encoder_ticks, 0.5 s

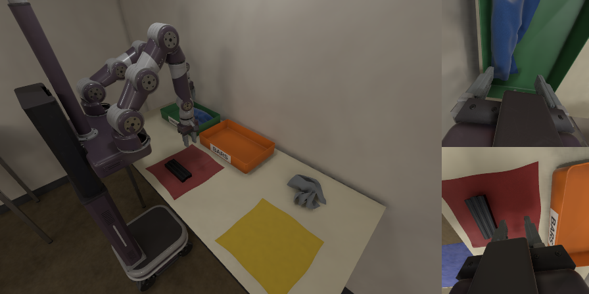R joints 0 39 -7 145 -165 -3 75, 327 -184 116, 0 1 -100, 100 0 0, 38. L joints 1 66 -9 70 0 53 -91, 597 194 132, 0 0 -100, -100 0 0, 90. Torso joints 806. Base. Camera -141 -922 760, 53 58 -62, 72 -69 -3
2045,2496,1968,3694,176,2015,2900,38,2055,2801,1943,2843,2050,2654,1014,90,806,0,0,2048

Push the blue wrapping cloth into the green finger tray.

2044,2496,1967,3693,175,2015,2901,38,2021,2834,1945,2807,2045,2627,1048,82,806,0,0,2048
